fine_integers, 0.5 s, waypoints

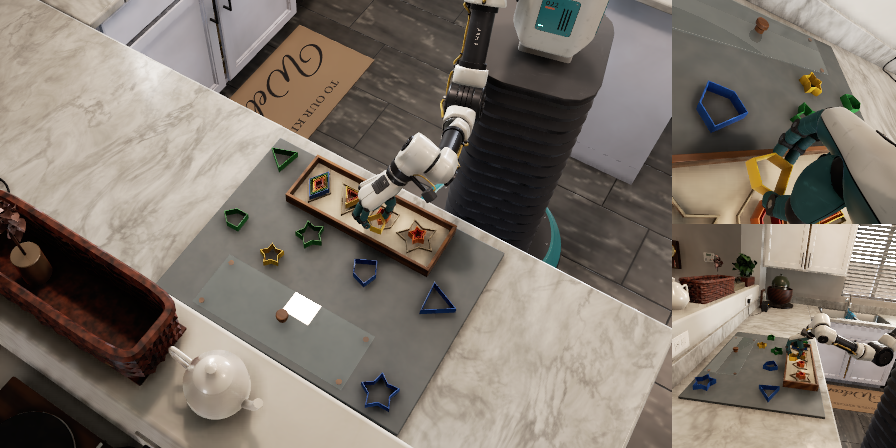R 577 -272 84, 1 0 -100, 68 -73 1, 36, tips 14 19 124, 24 70 125, 6 70 125, -10 43 56, -22 42 51. Base. Camera 1538 -25 1642, -50 -18 -85, -35 94 1
57673,-27165,8363,29244,11430,165,3550,1435,1939,12428,2375,7015,12513,599,6964,12526,-979,4273,5626,-2186,4180,5110,0,0,0

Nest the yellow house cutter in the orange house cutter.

53908,-26773,7981,31415,1096,-42,2126,1533,3039,12228,2318,6480,12402,634,6506,12424,-994,4246,5683,-2121,4090,5164,-14,28,1
